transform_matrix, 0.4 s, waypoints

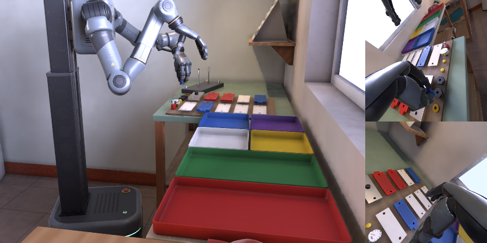R 453 -247 1042, 0 0 -100, 100 0 0, 96, tips 17 -13 122, 29 106 124, 6 107 125, -18 107 121. L 449 5 903, 2 -1 -100, -38 93 -1, 12, tips 17 -32 123, 25 -61 124, 6 -61 125, -14 -42 56. Base. Camera 229 -1756 1198, 12 95 -28, 99 -13 0
right matrix: 0.000 1.000 -0.001 0.453 1.000 0.000 0.001 -0.247 0.001 -0.001 -1.000 1.042; gripper: 0.096; thumb: 0.017 -0.013 0.122; index: 0.029 0.106 0.124; middle: 0.006 0.107 0.125; ring: -0.018 0.107 0.121
left matrix: -0.925 -0.378 0.019 0.449 -0.378 0.926 -0.007 0.005 -0.015 -0.013 -1.000 0.903; gripper: 0.012; thumb: 0.017 -0.032 0.123; index: 0.025 -0.061 0.124; middle: 0.006 -0.061 0.125; ring: -0.014 -0.042 0.056
base: 0.000 0.000 0.000

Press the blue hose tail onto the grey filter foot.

right matrix: 0.000 1.000 0.000 0.453 1.000 0.000 0.000 -0.247 0.000 0.000 -1.000 1.043
left matrix: -0.925 -0.379 0.019 0.477 -0.379 0.926 -0.003 0.098 -0.017 -0.010 -1.000 0.892; gripper: 0.000; thumb: 0.020 -0.057 0.114; index: 0.024 -0.049 0.120; middle: 0.006 -0.049 0.119; ring: -0.013 -0.043 0.056
